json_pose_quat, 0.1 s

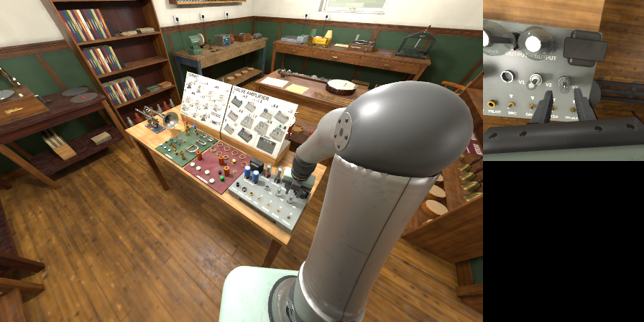R 410 -31 132, 0 -1 -100, -36 -93 1, 34. Head 5 46. Camera 13 156 718, 70 6 -72, 8 -100 0
{"arm": {"position": [0.410, -0.031, 0.132], "rotation": [0.005, 0.983, -0.184, 0.002], "gripper": 0.034}, "head": [0.079, 0.799]}

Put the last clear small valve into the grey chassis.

{"arm": {"position": [0.419, -0.011, 0.151], "rotation": [0.004, 0.986, -0.166, 0.013]}, "head": [0.077, 0.799]}
